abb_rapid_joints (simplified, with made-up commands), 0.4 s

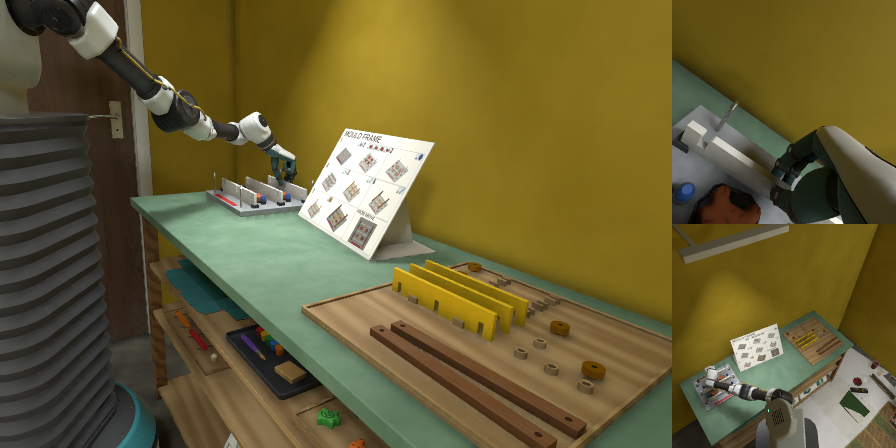R joints 41 24 38 -12 -53 49, 573 -552 843, -1 -5 -100, 56 -83 4, 2, tips 15 38 124, 24 55 125, 7 56 125, -10 43 56, -20 38 56. Torso joints 395. Base. Camera -953 -761 1126, 96 1 -27, 3 -100 5
MoveAbsJ [41.4,23.5,38.0,-12.4,-53.5,49.1], v10, fine, tool0;
g_MoveTo 2.3;
Set_thumb [15.3,38.3,123.8];
Set_index [24.4,55.4,125.0];
Set_middle [6.5,55.7,125.0];
Set_ring [-9.9,42.6,56.0];
Set_little [-20.1,38.5,56.0];
Set_torso [395.2];
Set_base [0.0,0.0,0.0];

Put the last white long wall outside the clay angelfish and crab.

MoveAbsJ [41.6,23.5,37.5,-12.5,-53.3,49.1], v10, fine, tool0;
g_MoveTo 4.5;
Set_thumb [15.2,36.0,123.9];
Set_index [24.5,57.4,125.0];
Set_middle [6.4,57.8,125.1];
Set_ring [-10.4,42.0,56.4];
Set_little [-20.1,38.5,57.0];
Set_base [0.1,0.1,0.0];
